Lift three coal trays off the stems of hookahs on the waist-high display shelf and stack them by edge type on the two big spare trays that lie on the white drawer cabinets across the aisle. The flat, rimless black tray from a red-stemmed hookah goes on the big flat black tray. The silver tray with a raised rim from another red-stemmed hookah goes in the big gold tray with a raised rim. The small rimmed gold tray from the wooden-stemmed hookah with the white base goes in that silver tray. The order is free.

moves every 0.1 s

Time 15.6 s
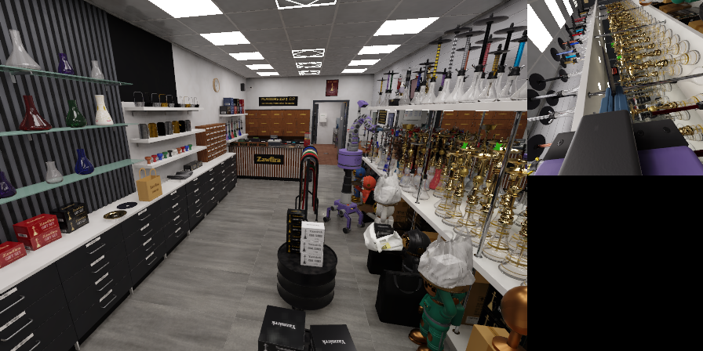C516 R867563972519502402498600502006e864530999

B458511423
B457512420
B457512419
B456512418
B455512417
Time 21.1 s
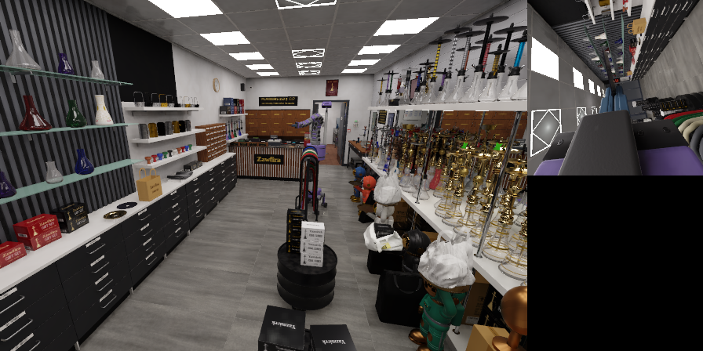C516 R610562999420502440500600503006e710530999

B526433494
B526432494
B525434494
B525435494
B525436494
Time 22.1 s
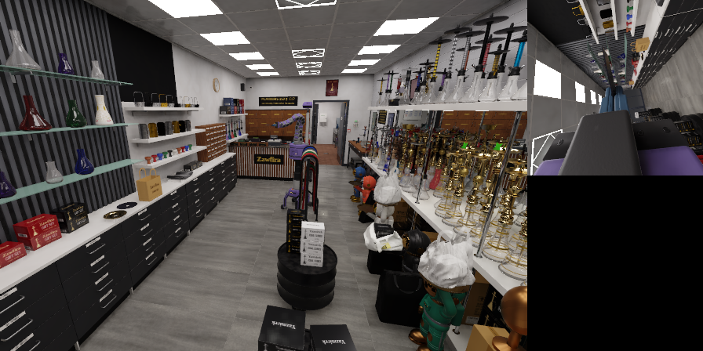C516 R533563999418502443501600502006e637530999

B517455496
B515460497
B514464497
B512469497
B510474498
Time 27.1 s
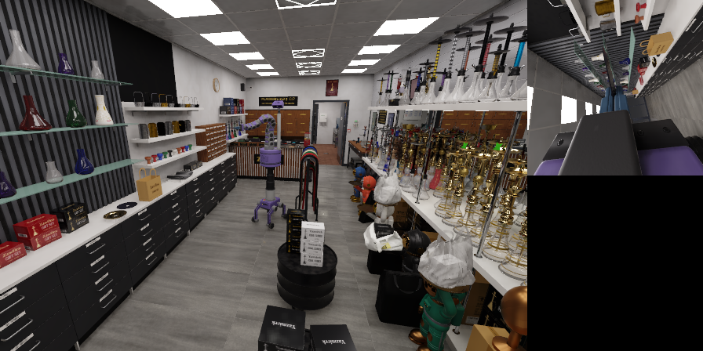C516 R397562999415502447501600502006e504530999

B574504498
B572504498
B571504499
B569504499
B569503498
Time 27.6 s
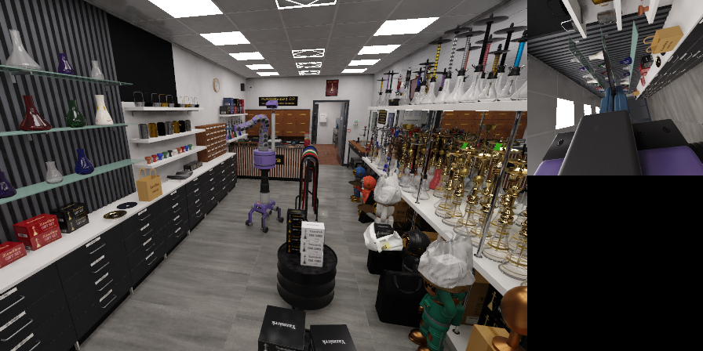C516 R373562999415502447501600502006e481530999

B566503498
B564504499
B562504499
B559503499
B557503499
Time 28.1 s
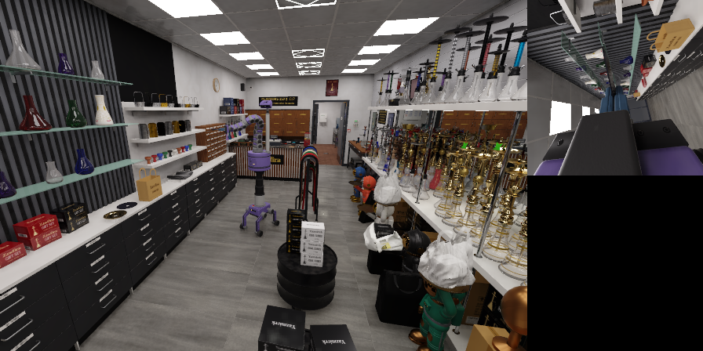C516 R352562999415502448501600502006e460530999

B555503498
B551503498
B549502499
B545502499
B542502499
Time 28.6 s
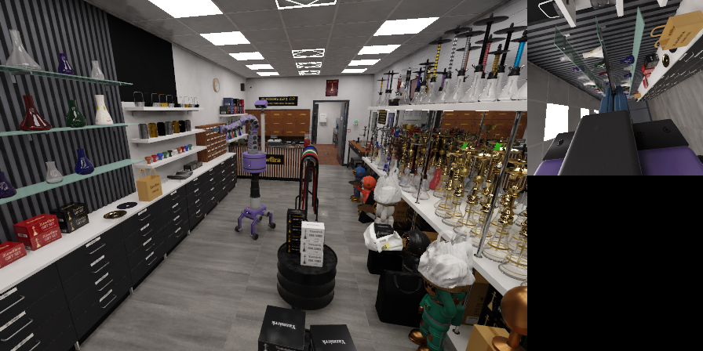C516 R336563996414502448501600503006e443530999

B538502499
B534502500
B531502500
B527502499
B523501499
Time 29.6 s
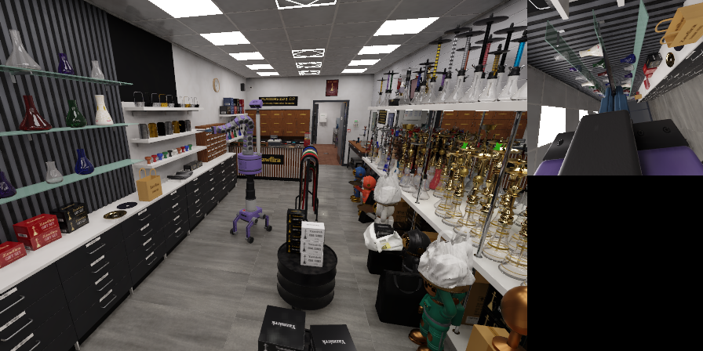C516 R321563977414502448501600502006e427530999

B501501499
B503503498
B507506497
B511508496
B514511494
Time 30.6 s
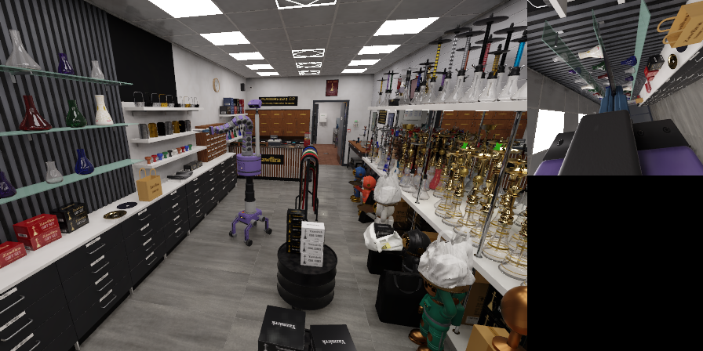C516 R315562963412502453501600502006e424530999

B533524486
B535526485
B539529484
B542531482
B545532481
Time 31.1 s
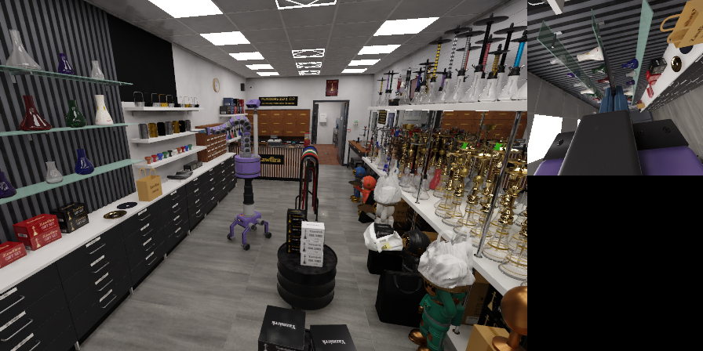C516 R307563945409502458501600502006e418530976

B547534480
B549535480
B550536479
B553538478
B554540477
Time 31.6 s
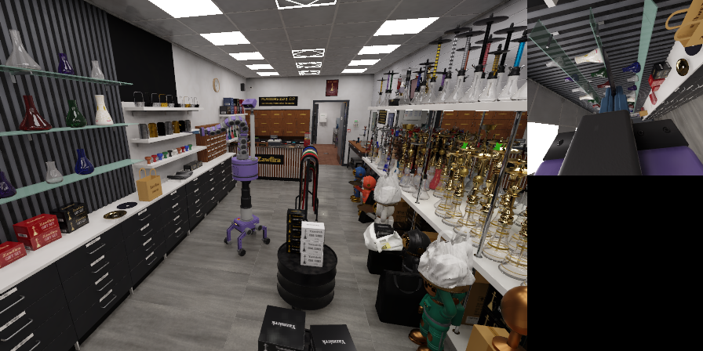C516 R296562926406502465501600502006e408530946

B555540477
B557541476
B558542476
B558542476
B560543475
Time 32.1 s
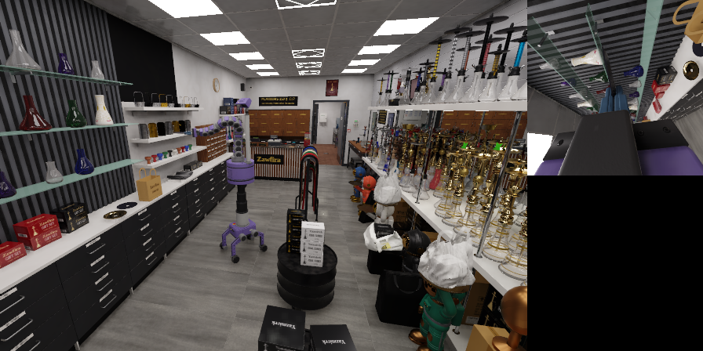C516 R279562899403502475501600502006e394530911

B560543475
B560543475
B561543474
B561544474
B560544475
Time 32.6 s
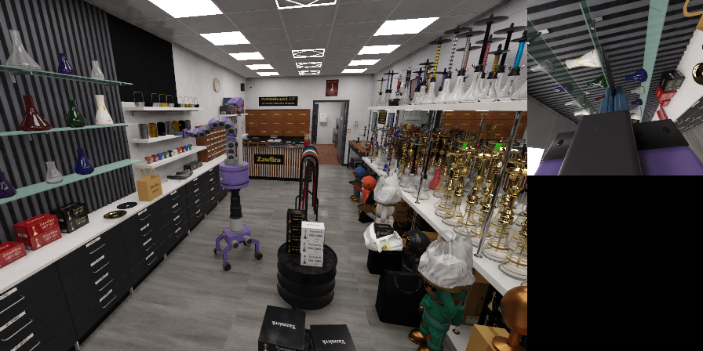C516 R260563876401502484502600502006e375530877

B560543475
B560543475
B558542476
B557541476
B555540477
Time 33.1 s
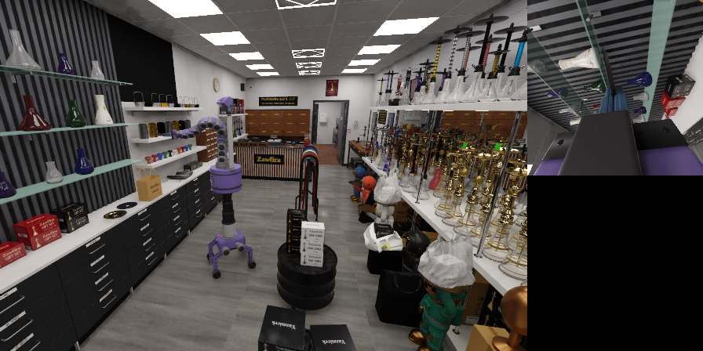C516 R241562857400502493502600502006e354530846

B554539477
B552537478
B551537479
B547535480
B546533481
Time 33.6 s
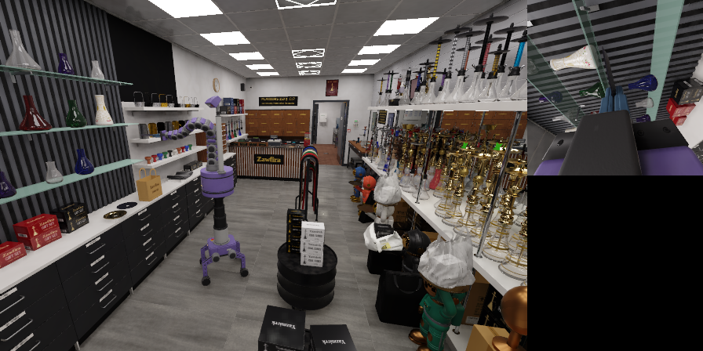C516 R220562839400502502502600502006e334530819

B544532482
B540530483
B539528484
B536526485
B533524486
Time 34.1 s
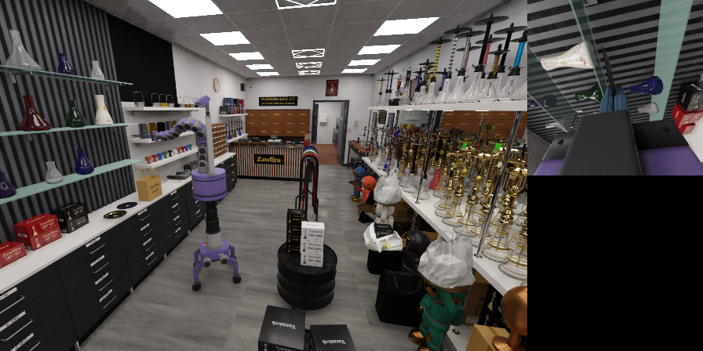C516 R204563827400502508502600502006e316530800

B530522487
B526519489
B523517490
B520515492
B517513493
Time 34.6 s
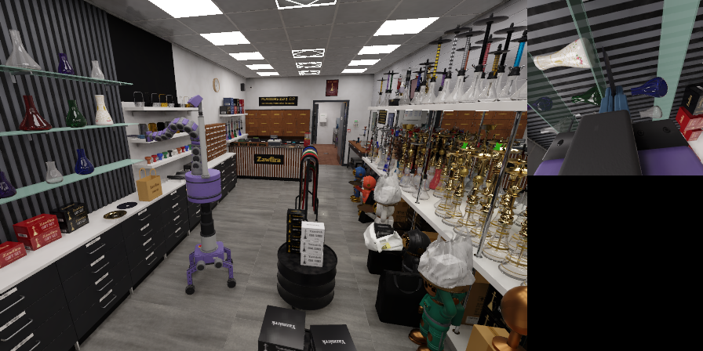C516 R194562821401502512502600502006e304530789

B513510494
B510507496
B507505497
hold
hold
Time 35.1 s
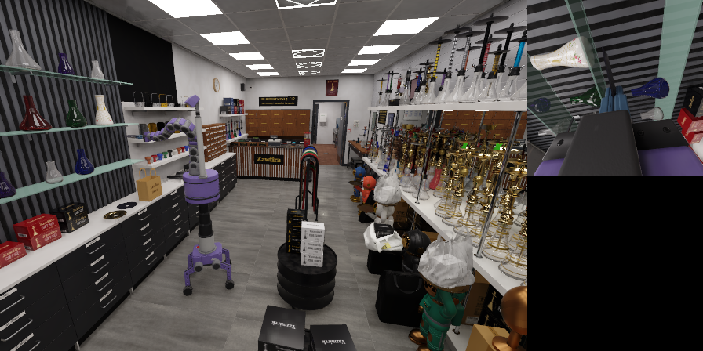C516 R191563819401502513502600502006e299530785

hold
hold
hold
hold
hold
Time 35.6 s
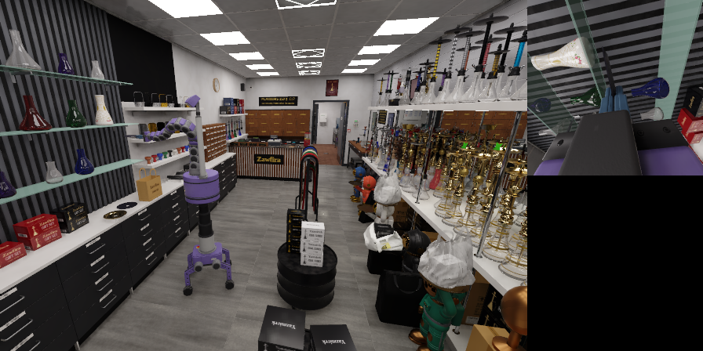C516 R191562819401502513502600501006e299530785

hold
hold
R501500501
R502504501e499506500
R502512501e500514500
R501519501e499521500
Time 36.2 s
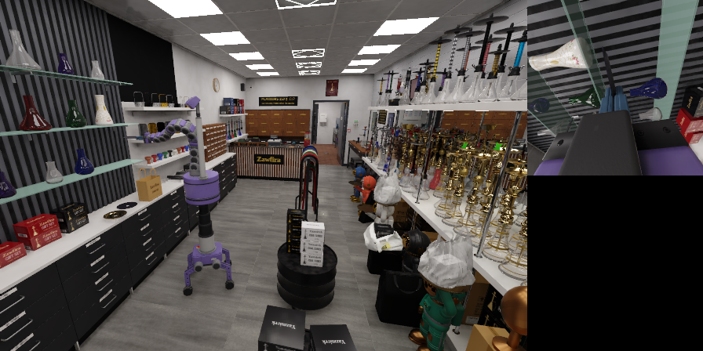C516 R191567819401502513502600501006e299533785

R501524501e497524499
R501523501e498522499
R502519501e499520499
R502517501e500519500
R502517501e500520500
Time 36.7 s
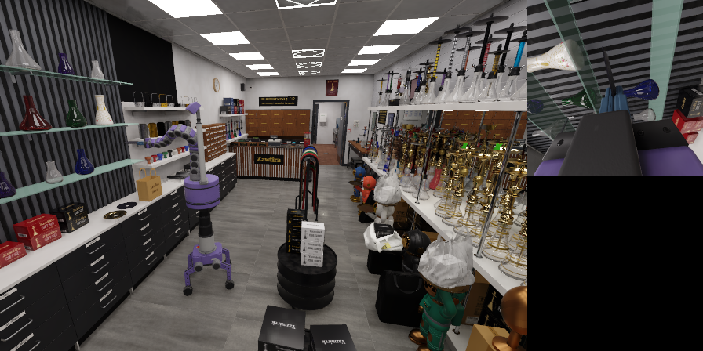C516 R191579819401502513502600501006e299545784

R501516501e501519500
R501510501e502515501
hold
hold
hold
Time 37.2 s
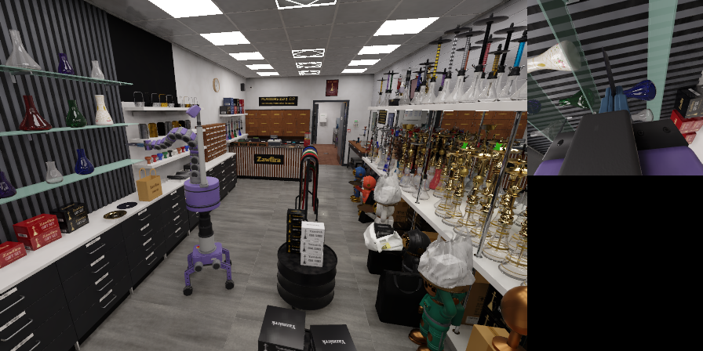C516 R191583819401502513502600501006e299551785

hold
hold
R495511504500500497500
R488524507499500493500
R482535509498500491500
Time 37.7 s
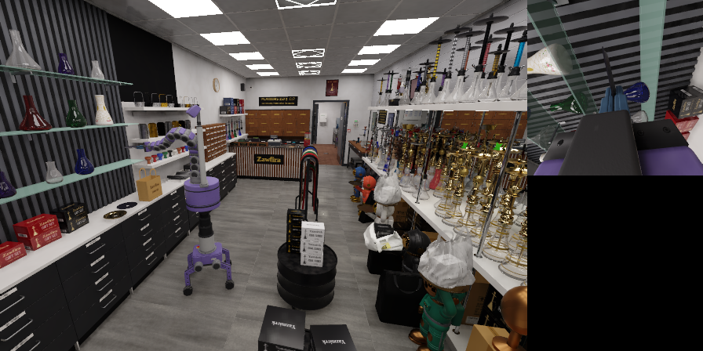C516 R187591821401509514510600501006e296551787

R481541510498500490500e472509513
R484546511498500490500
R487550510499501491500
R489549508499501492500e471521504
R490549507499501493500
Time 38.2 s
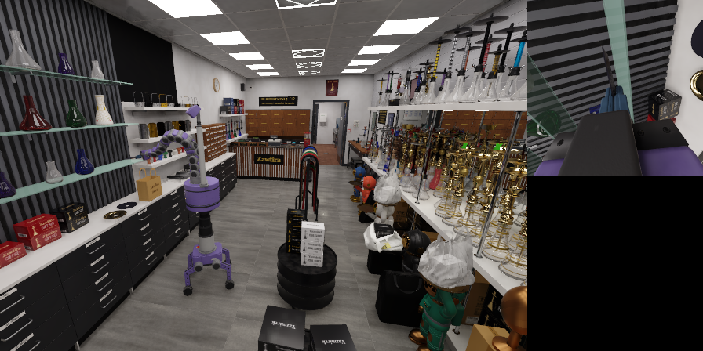C516 R178618825405527514527596498006e279560792

R492548506499501494500
R493549506499501495500e472528501
R492548506499501496500
R491548506499500497500e472535502
R490547506500500498500
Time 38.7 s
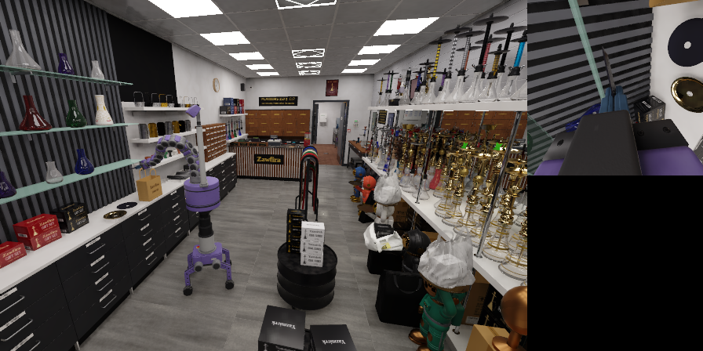C516 R172646829408535515535594496006e264576793

R490548505
R491548504499500499500e475541504
R492550504
R491550505500501500500
R488550506
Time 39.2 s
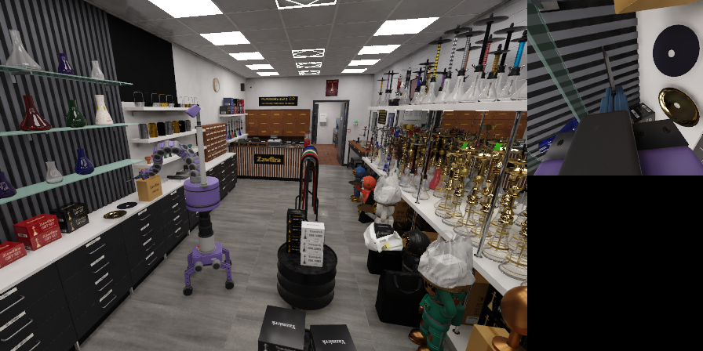C516 R166675831409537517537593496006e250599796

R487550505500500499500
R488550504
R489549504e486544519
R489547503
R487547502
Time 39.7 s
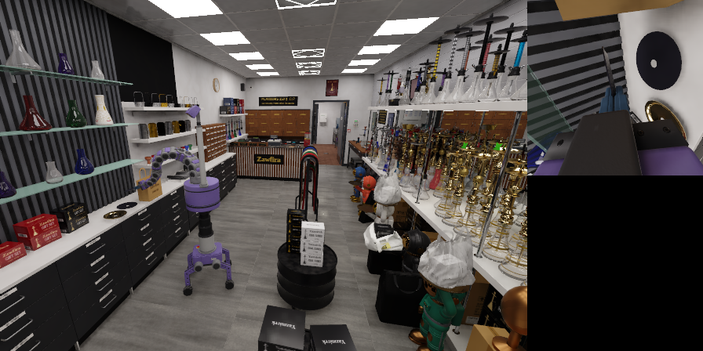C516 R158703833409538517538593496006e240622806

R485543501
R489537502
R493528503
R497513502500500500500
R500501500
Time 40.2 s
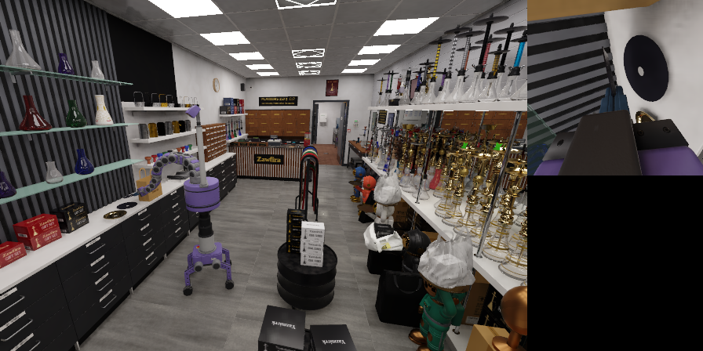C516 R153719834409538517538592495006e235639817

hold
hold
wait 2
R501497498
R500497497
hold
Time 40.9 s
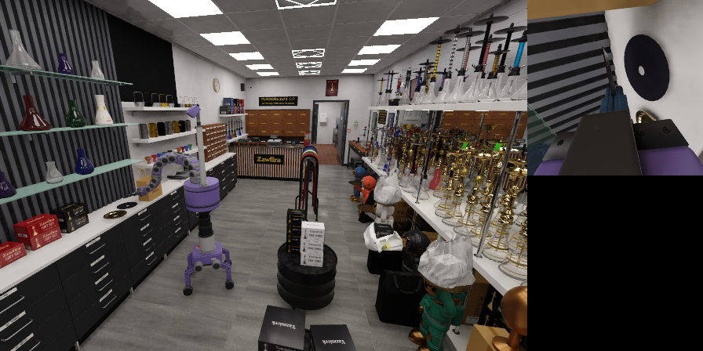C516 R153719834409538517538592495006e235638816

hold
hold
R493505498500499501500
R484514496
R478521495499499500500
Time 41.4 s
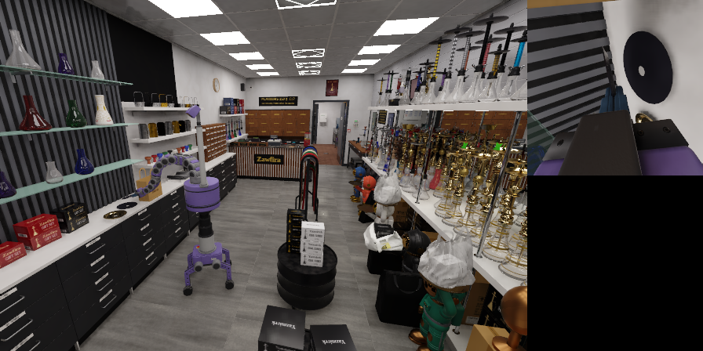C516 R147723833409538516538593496006e233642819

R477524494499498500500
R481523496
R487521498
R494517498500499500500
R499514499
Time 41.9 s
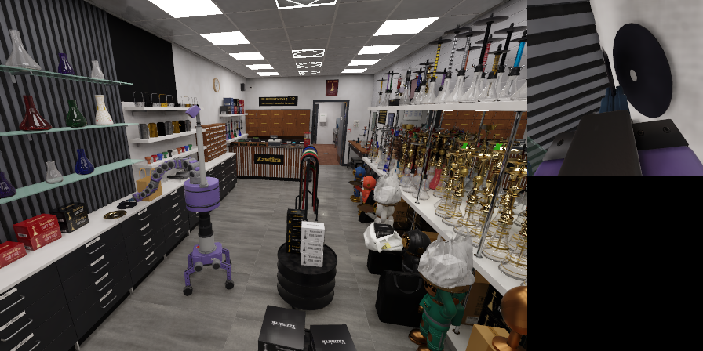C516 R139736831409538514538592496006e230658824

R501511499
R502509499
R502504500
hold
hold
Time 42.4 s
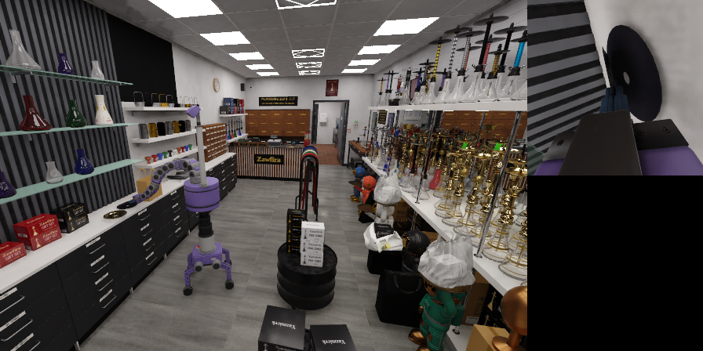C516 R139739831409538514538592496006e230663825

hold
R501498499500500500522
hold
hold
R501498500
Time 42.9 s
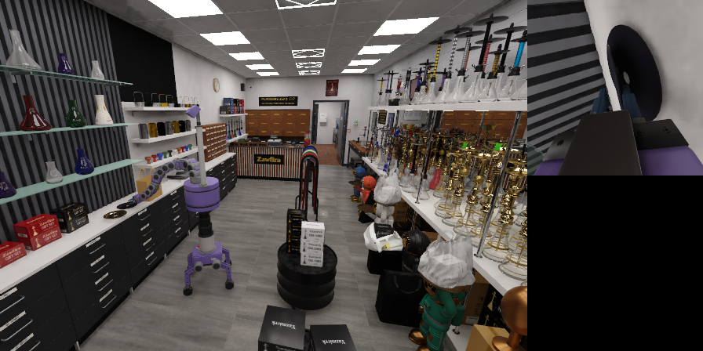C516 R139739831409539514538592496028e230663825

hold
hold
R501501499500500496500
R500505499499500489500
R501507499498500484500
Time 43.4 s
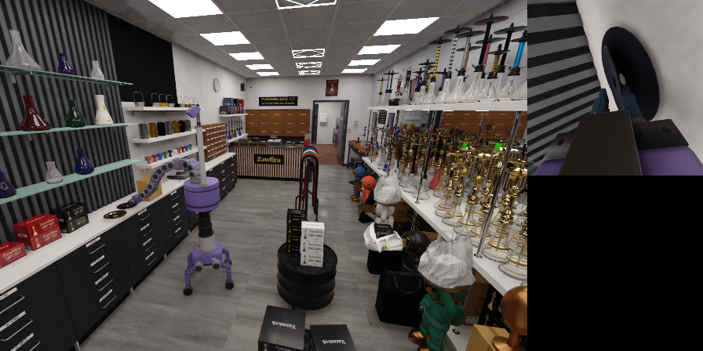C516 R139741832412545514545589495028e229660825

R503507498497500483500
R507504497498500487500
R512501497499500492500
R516499496499500495500
R515497497
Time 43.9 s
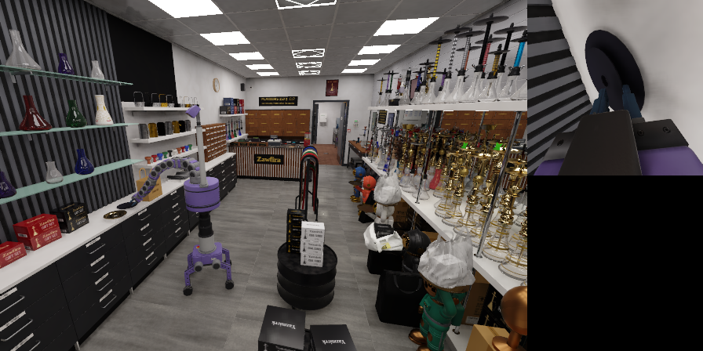C516 R144744830423563512563578493028e226652823

R515498497500500497500
R516499497500500497500
R517491496499500498500
R520478495
R518476498
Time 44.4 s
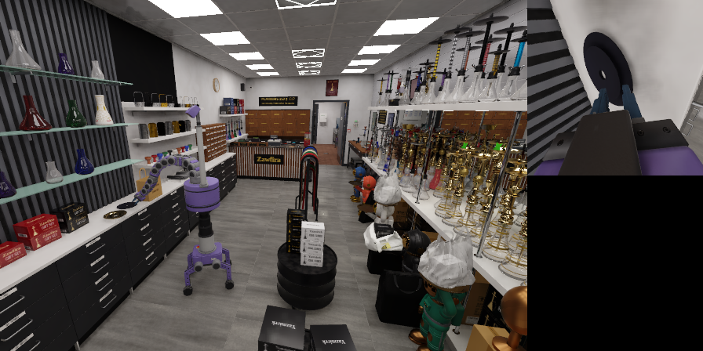C516 R154738829425566511565576492028e230644821

R509486499
Re494495497
hold
hold
Re495499497
